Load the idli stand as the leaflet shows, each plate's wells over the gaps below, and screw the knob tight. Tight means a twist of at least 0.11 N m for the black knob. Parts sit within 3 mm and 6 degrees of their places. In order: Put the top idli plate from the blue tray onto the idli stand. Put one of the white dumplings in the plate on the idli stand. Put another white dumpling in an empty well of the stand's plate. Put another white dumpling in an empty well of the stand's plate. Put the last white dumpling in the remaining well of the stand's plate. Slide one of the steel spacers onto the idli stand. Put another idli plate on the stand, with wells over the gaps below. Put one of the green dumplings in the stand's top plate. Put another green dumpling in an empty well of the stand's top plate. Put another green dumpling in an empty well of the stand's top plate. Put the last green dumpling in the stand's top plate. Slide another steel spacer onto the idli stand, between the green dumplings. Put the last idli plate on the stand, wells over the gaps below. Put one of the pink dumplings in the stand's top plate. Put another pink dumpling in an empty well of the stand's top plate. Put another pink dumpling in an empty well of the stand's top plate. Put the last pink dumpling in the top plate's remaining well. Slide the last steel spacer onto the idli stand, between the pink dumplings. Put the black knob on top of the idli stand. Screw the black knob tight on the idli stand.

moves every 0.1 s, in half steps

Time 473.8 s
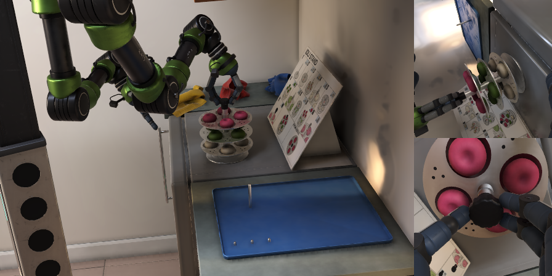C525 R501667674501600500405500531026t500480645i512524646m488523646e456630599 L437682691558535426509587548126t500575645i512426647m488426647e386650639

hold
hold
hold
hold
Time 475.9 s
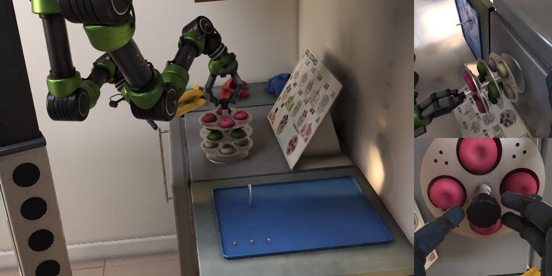C525 R500667674499600500401499484037t500472646i512526647m488527647e455634594 L437682691558535426509587548126t500575645i512426647m488426647e386650639

R501498498502380497500
R501498498504404498500
R501498498503438499500
hold
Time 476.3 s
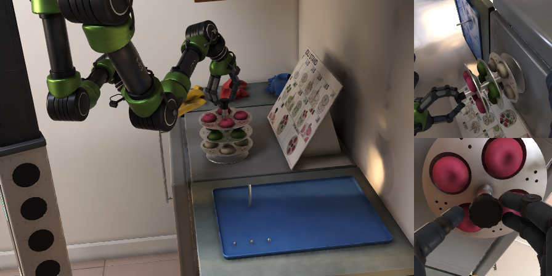C525 R500666674500600500421500439037t500472646i512526647m488527647e454638588 L437682691558535426509587548126t500575645i512426647m488426647e386650639

hold
hold
hold
hold
Rt500506500i500495500m500494500
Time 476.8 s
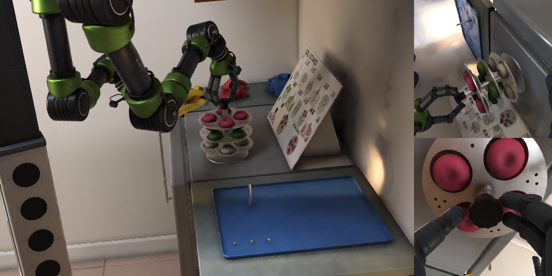C525 R500666674500600500423500436037t500472646i512526647m488527647e455638587 L437682691558535426509587548126t500575645i512426647m488426647e386650639

hold
Rt500506500i500495500m500494500
Rt500506500i500499500m500499500
Rt500502499m500498499
Rt500505498i500496499m500495498
R499500497500504500500t500506497i500494498m500493498
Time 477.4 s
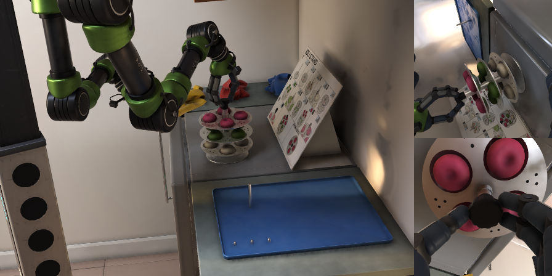C525 R500666674499600500423500436028t500479646i512524647m488523647e455638587 L437682691558535426509587548126t500575645i512426647m488426647e386650639

R498498496500514500500
R498498496500530500500
R498498496500550500500t500505499i500495499
R499498497500568500500m500495499
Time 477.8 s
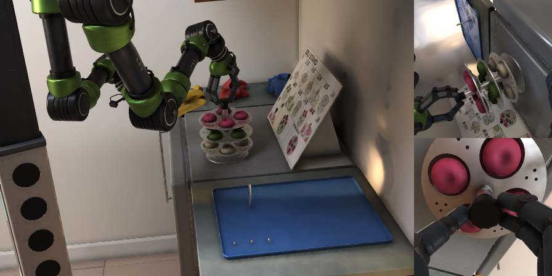C525 R500667674499600500415500447026t500479645i512522646m488522647e454638588 L437682691558535426509587548126t500575645i512426647m488426647e386650639

R498498496500580500500
R499498497501586498500
R499498497499588497500
R499498497498588499500
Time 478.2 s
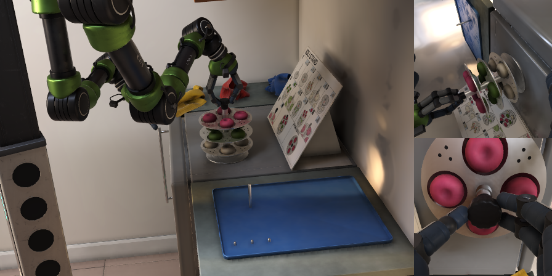C525 R500667674500600501401500488026t500478646i512522646m488521647e454635593 L437682691558535426509587548126t500575645i512426647m488426647e386650639

R498496496498586499500
R498496496500578500500
R498498496500562500500
R499498497500546500500
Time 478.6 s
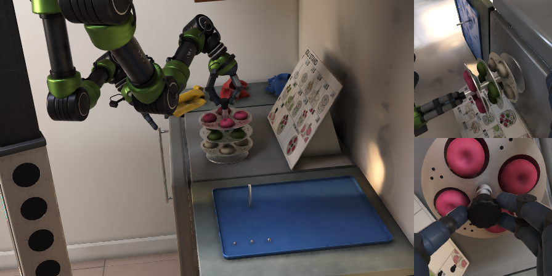C525 R500667674500600501405500531026t500478646i512522646m488521647e455631599 L437682691558535426509587548126t500575645i512426647m488426647e386650639

hold
hold
hold
hold
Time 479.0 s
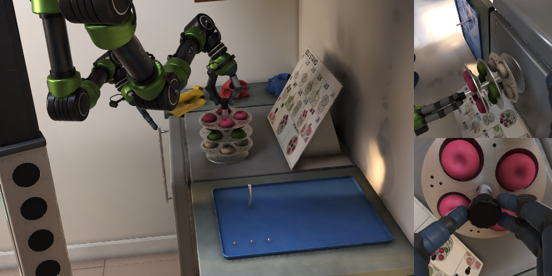C525 R500667674500600500409500541026t500478646i512522646m488521647e456629601 L437682691558535426509587548126t500575645i512426647m488426647e386650639

hold
Rt500504498i500498499m500498499
Rt500501500i500499500m500499500
Rt500499500i500501500m500501500
Rt500498500i500503500m500503500
Rt500496500i500504500m500504500
Rt500496500i500505500m500505500
Rt500496500i500502500
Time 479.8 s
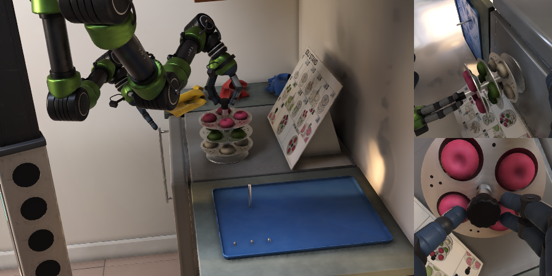C525 R500666674500600500409500541035t500473646i512526647m488525647e456629601 L437682691558535426509587548126t500575645i512426647m488426647e386650639

R498498496t500498500i500501500
R498498496500496500500
R498498496500484500500
R499498497500462500500
R499500497500426500500
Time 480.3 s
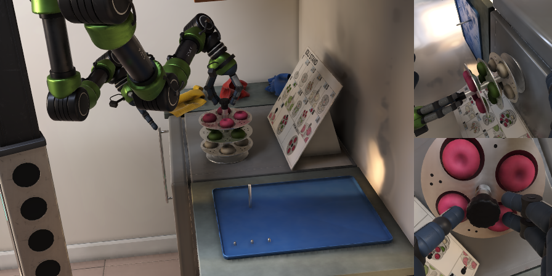C525 R500666674500600500406500535038t500472646i512527647m488527647e456630600 L437682691558535426509587548126t500575645i512426647m488426647e386650639

R499500497500396500500
R501500498500374500500
R501498498503368499500
R501498498503380499500
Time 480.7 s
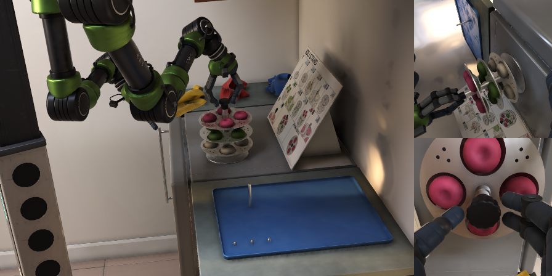C525 R500667674499600499403499475038t500472646i512527647m488527647e454635592 L437682691558535426509587548126t500575645i512426647m488426647e386650639

R501498498504404498500
R501498498504440498500
R501498498503468499500
R499498497
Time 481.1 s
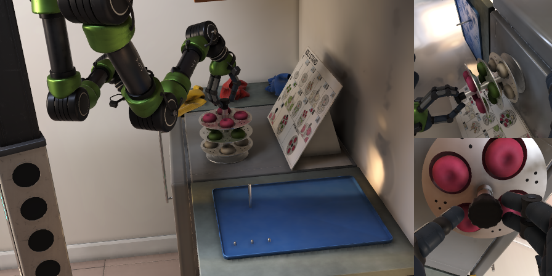C525 R500667674500600500422500438038t500472646i512527647m488527647e454638587 L437682691558535426509587548126t500575645i512426647m488426647e386650639

hold
R498498496500500500500
hold
hold
R499498497t500506500i500495500m500494500
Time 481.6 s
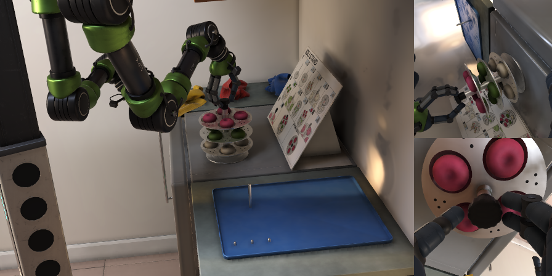C525 R500667674500600500423500437038t500472646i512527647m488527647e454638587 L437682691558535426509587548126t500575645i512426647m488426647e386650639

hold
Rt500506500i500495500
Rt500506500i500495500m500494500
Rt500501500i500499500m500498500
Rt500504499i500497499m500496499
Rt500506497i500495498m500495498
hold
R499498497500502500500t500507498i500494499m500494498
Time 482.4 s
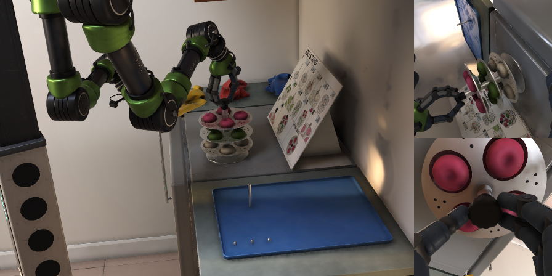C525 R500667674500600500423500437026t500479645i512522647m488522647e455638587 L437682691558535426509587548126t500575645i512426647m488426647e386650639

R499498497500512500500
R499498497500524500500i500494499
R499498497500538500500
R499498497500548500500
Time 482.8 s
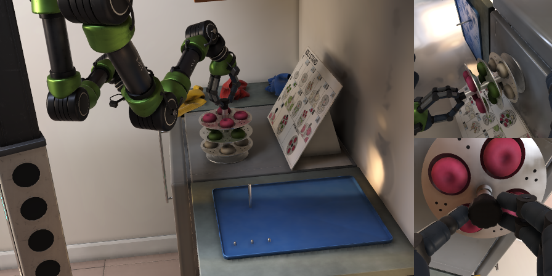C525 R500667674499600500417499445026t500479646i512522647m488522647e454638588 L437682691558535426509587548126t500575645i512426647m488426647e386650639

R499498497500554500500
R499498497501556498500
R499500497501558498500
R499500497501558498500
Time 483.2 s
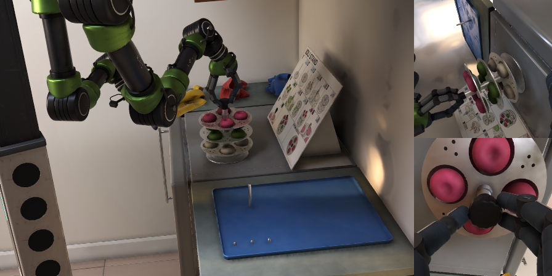C525 R500667674499600500404500471026t500479646i512522647m488521647e454636591 L437682691558535426509587548126t500575645i512426647m488426647e386650639

R499500497500558500500
R499498497500558500500
R498498496500558500500
R498498496500558500500
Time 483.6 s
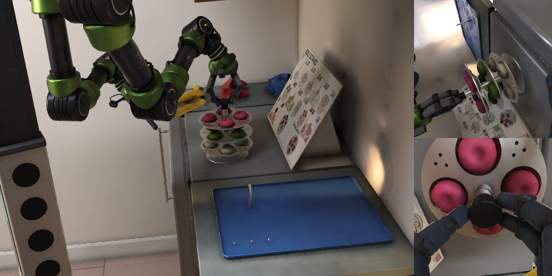C525 R500667674500600501400500503026t500479646i512522647m488521647e455634595 L437682691558535426509587548126t500575645i512426647m488426647e386650639

R498498496498558499500
R498498496498554499500
R497498498500548500500
R497498498500538500500
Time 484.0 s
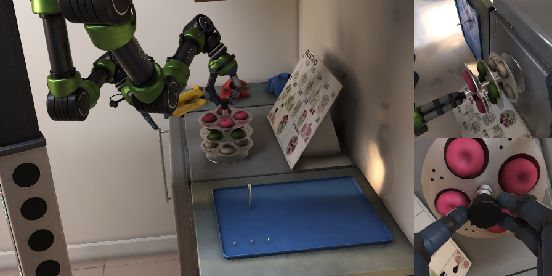C525 R500667674500600500405500532026t500478646i512522647m488521647e456631599 L437682691558535426509587548126t500575645i512426647m488426647e386650639

R498498499500524500500
hold
hold
hold
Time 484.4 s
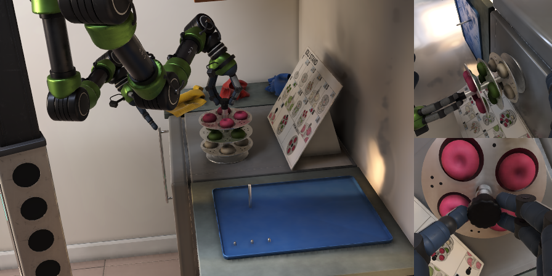C525 R500667674500600500409500542026t500478646i512521647m488521647e456629601 L437682691558535426509587548126t500575645i512426647m488426647e386650639

hold
Rt500505499i500497499m500497499
Rt500501500i500499500m500499500
Rt500499500i500501500m500501500
Rt500498500i500503500m500503500
Rt500497500i500504500m500504500
Rt500495500i500505500m500505500
Rt500496499i500503500
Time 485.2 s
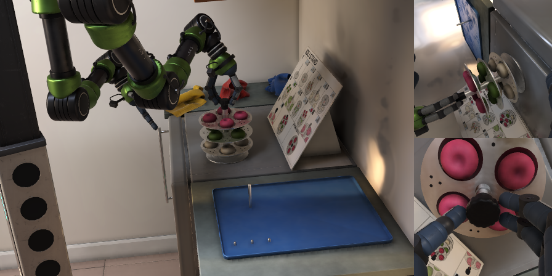C525 R500667674500600500409500542034t500474646i512525647m488524647e456629601 L437682691558535426509587548126t500575645i512426647m488426647e386650639

hold
Rt500500499
hold
R499498495500496500500
R499498497500482500500
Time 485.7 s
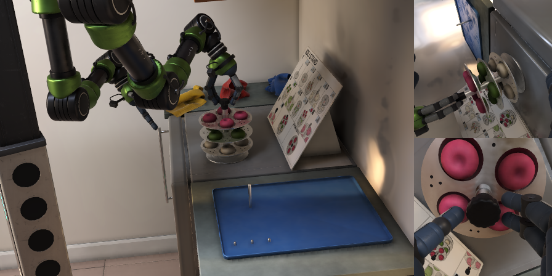C525 R500666674500600500409500541037t500472645i512527647m488526647e456629601 L437682691558535426509587548126t500575645i512426647m488426647e386650639

R499498497500460500500
R499498497500426500500
R498498496500396500500
R499498497502374501500
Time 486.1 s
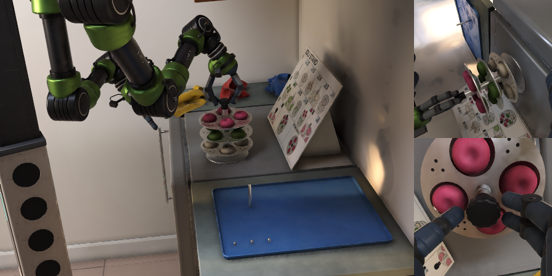C525 R500666674499600500400499502037t500472645i512527647m488526647e455632597 L437682691558535426509587548126t500575645i512426647m488426647e386650639

R499498497502368501500
R501498498503380499500
R501498498504404498500
R501498498504438498500
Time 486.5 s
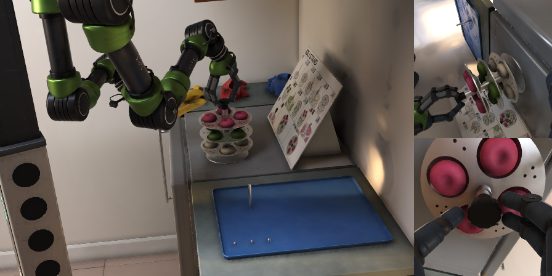C525 R500666674499600500417499444037t500472645i512527647m488526647e454637589 L437682691558535426509587548126t500575645i512426647m488426647e386650639

hold
hold
hold
hold
hold
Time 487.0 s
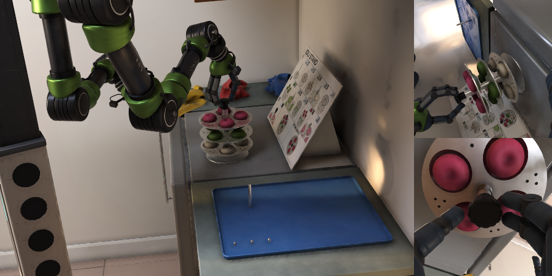C525 R500666674500600500423500436037t500472645i512527647m488526647e454638587 L437682691558535426509587548126t500575645i512426647m488426647e386650639

Rt500504501i500494500m500494500
hold
Rt500505500
Rt500506500i500499500m500494500
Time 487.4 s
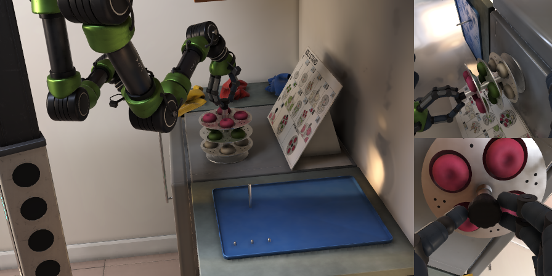C525 R500666674500600500423500436029t500476646i512523647m488522647e454638587 L437682691558535426509587548126t500575645i512426647m488426647e386650639

Rt500506499i500499499m500500499
Rt500501499i500498499m500498499
Rt500504498i500494498m500496498
Rt500505498i500493498m500493498
R499498497500502500500
R499496497500512500500m500494499
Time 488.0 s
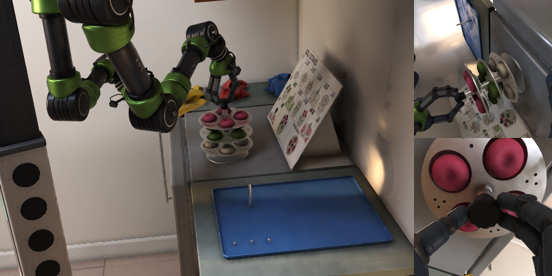C525 R500667674500600500422500437026t500478645i512522647m488521646e454638587 L437682691558535426509587548126t500575645i512426647m488426647e386650639

R499496497500524500500
R499498497500538500500
R499498497500548500500
R499498497500554500500
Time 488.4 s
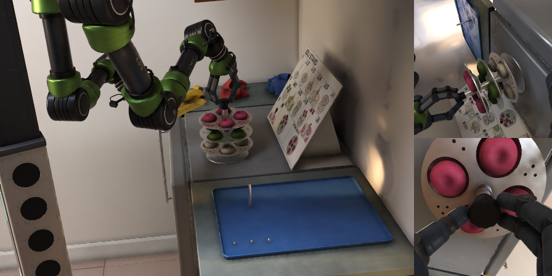C525 R500667674499600500412500453026t500478645i512522647m488521647e454638588 L437682691558535426509587548126t500575645i512426647m488426647e386650639

R499498497500556500500
R499498497500558500500
R499498497498558499500
R499498497498558499500
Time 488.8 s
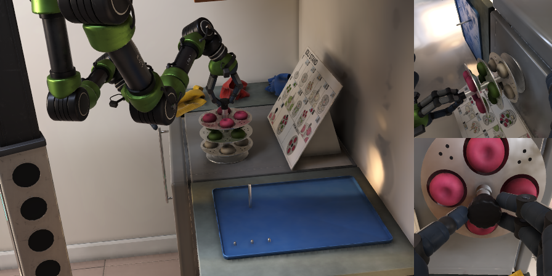C525 R500667674499600500402499483026t500478645i512522647m488521647e454636592 L437682691558535426509587548126t500575645i512426647m488426647e386650639

R499498497498558499500
R499498497500558500500
R499498497500558500500
R498498496500556500500
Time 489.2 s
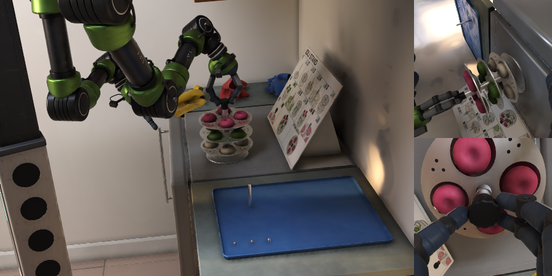C525 R500667674499600500401499514026t500478645i512521646m488521647e455633596 L437682691558535426509587548126t500575645i512426647m488426647e386650639

R498498496500554500500
R498498496500548500500
R499498497500540500500
hold
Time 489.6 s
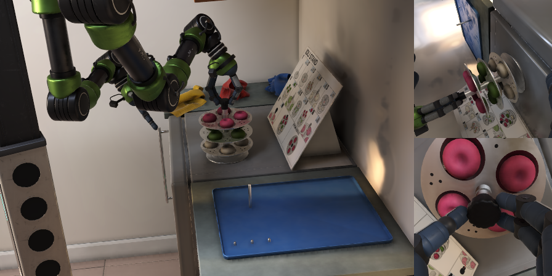C525 R500667674500600501408499538026t500478645i512521646m488520647e456630600 L437682691558535426509587548126t500575645i512426647m488426647e386650639

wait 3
Ri500496500m500496499
Rt500502500i500498500m500498500
Rt500499500i500501500m500501500
Rt500498500i500502500m500502500
Rt500497500i500503500m500503500
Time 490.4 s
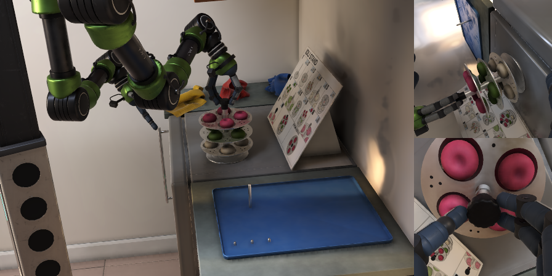C525 R500666674500600500409499541029t500476646i512523647m488522647e456629601 L437682691558535426509587548126t500575645i512426647m488426647e386650639

Rt500496500i500504500m500504500
hold
Rt500498500m500504500
hold
R498498496500490500500
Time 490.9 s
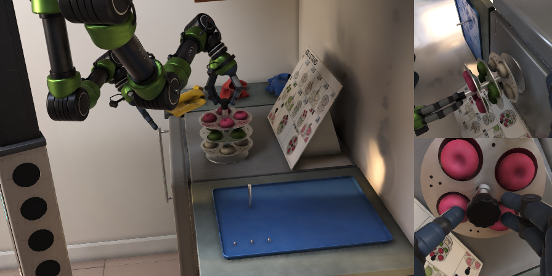C525 R500666674500600500409499541037t500472646i512526647m488526647e456629601 L437682691558535426509587548126t500575645i512426647m488426647e386650639

R498498496498474499500
R498498496500444500500
R499498497500410500500
R499498497500384500500
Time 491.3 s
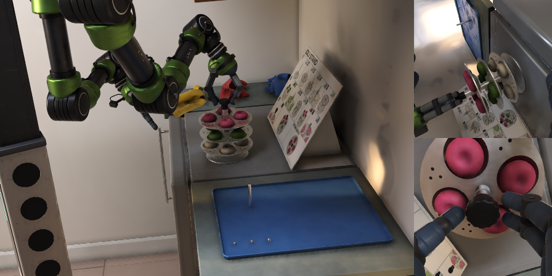C525 R500666674499600500402499519037t500472646i512526647m488527647e455632598 L437682691558535426509587548126t500575645i512426647m488426647e386650639

R501498498501368498500
R501498498501374498500
R501496498503390499500
R503496499503422499500
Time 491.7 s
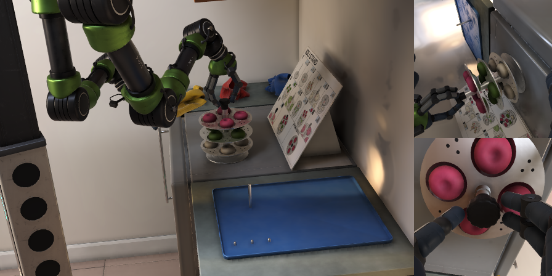C525 R500666674499600499412499453037t500472646i512526647m488527647e454637590 L437682691558535426509587548126t500575645i512426647m488426647e386650639

R501498498503454499500
hold
hold
hold
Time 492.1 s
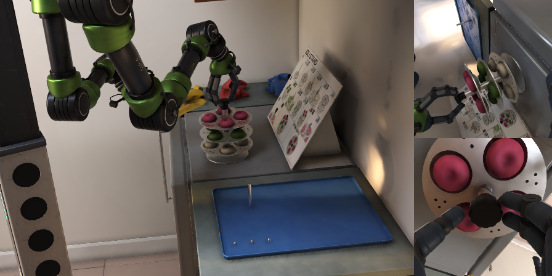C525 R500666674500600500423500437037t500472646i512526647m488527647e455638587 L437682691558535426509587548126t500575645i512426647m488426647e386650639

hold
Rt500502500i500498500m500497500
Rt500505500i500494500m500494500
R499498497t500505500
Rt500505500i500494500m500494500
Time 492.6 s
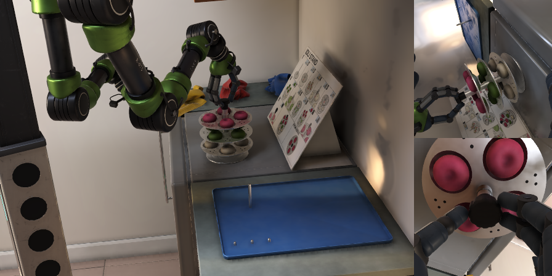C525 R500666674500600500423499437029t500477646i512523647m488523647e455638587 L437682691558535426509587548126t500575645i512426647m488426647e386650639

Rt500505500i500499500m500494500
Rt500503500m500499499
Rt500503499i500496499m500496499
Rt500505498i500493498m500495498
Rt500503498i500494498
R499498497500508500500t500503499
R499498497500518500500
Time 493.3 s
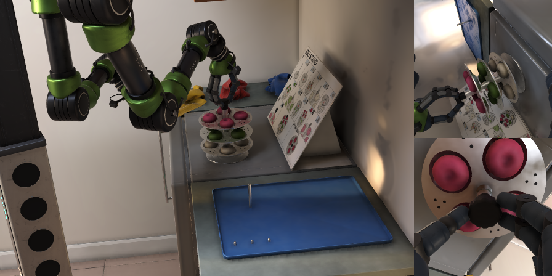C525 R500666674500600500422499437026t500478645i512522647m488521647e455638587 L437682691558535426509587548126t500575645i512426647m488426647e386650639

R499498497500532500500m500496499
R499498497501542498500
R499498497501550498500t500504499
R499498497500556500500
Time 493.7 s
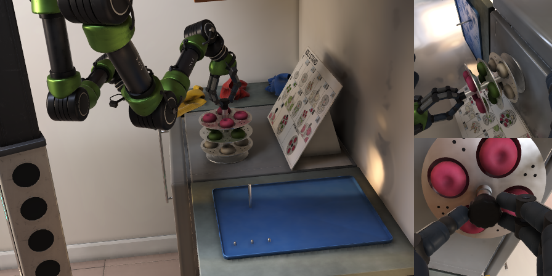C525 R500666674500600500412500453026t500478645i512522647m488521647e454637589 L437682691558535426509587548126t500575645i512426647m488426647e386650639

R499498497500558500500m500495499
R499498497500558500500t500505499
R499498497500558500500
R499498497500558500500t500505498
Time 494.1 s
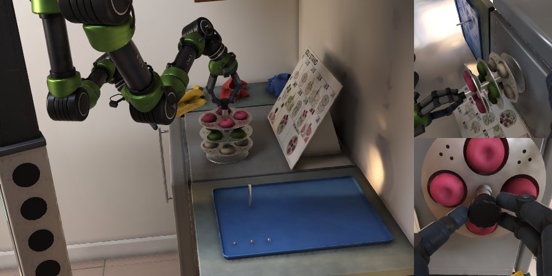C525 R500666674499600500401499483026t500478645i512521647m488521647e454635593 L437682691558535426509587548126t500575645i512426647m488426647e386650639

R499498497500558500500
R499498497498558499500
R499498497498558499500
R499498497500558500500
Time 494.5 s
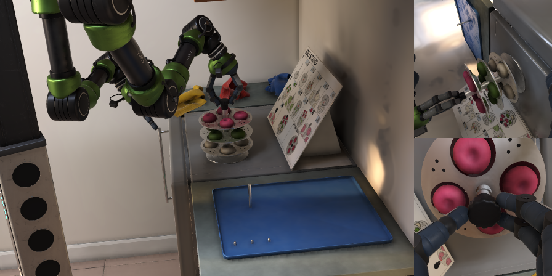C525 R500666674499600500401499514026t500478645i512521647m488521647e455632597 L437682691558535426509587548126t500575645i512426647m488426647e386650639

R499498497500552500500
R499498497500544500500
R499498497500530500500
R499498497500518500500
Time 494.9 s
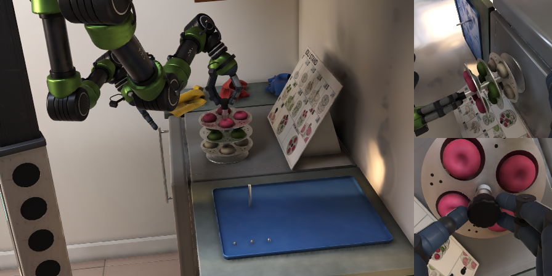C525 R500666674499600500408499539026t500478645i512521647m488521647e456629600 L437682691558535426509587548126t500575645i512426647m488426647e386650639

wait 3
Rt500505499
Rt500502500i500498500m500498500
Rt500499500i500501500m500501500
Rt500498500i500502500m500502500
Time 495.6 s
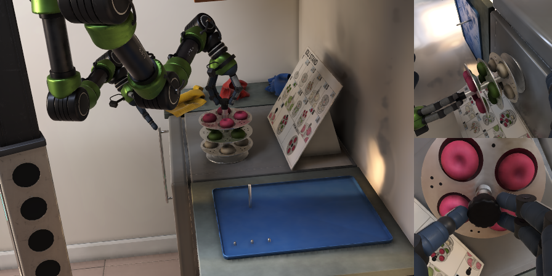C525 R500666674499600500409499542029t500476645i512522647m488522647e456629601 L437682691558535426509587548126t500575645i512426647m488426647e386650639

Rt500497500i500503500m500503500
Rt500496500i500504500m500504500
Rt500497500m500504500
Rm500504500
hold
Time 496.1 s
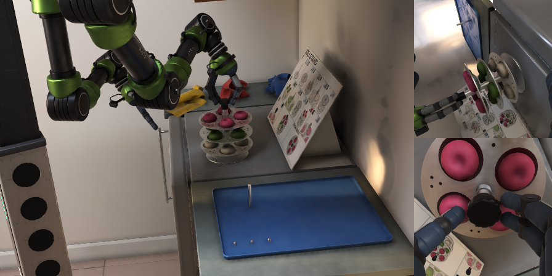C525 R500666674499600500409499542036t500473645i512526647m488526647e456629601 L437682691558535426509587548126t500575645i512426647m488426647e386650639

R499498497500490500500m500501499
R498498496500474500500
R498498496500444500500
R498500496500412500500
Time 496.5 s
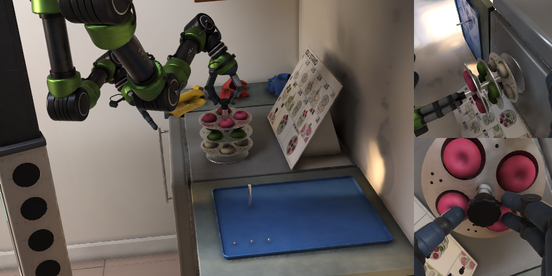C525 R500666674499600500405499532037t500473645i512526647m488526646e456630600 L437682691558535426509587548126t500575645i512426647m488426647e386650639

R499500497501386498500
R501498498501370498500
R501498498501376498500
R501496498501392498500
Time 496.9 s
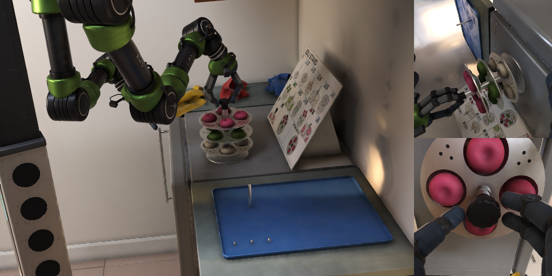C525 R500667674499600499405499469037t500473645i512526647m488527646e454636591 L437682691558535426509587548126t500575645i512426647m488426647e386650639

R501498498503424499500
R501498498503456499500
hold
hold
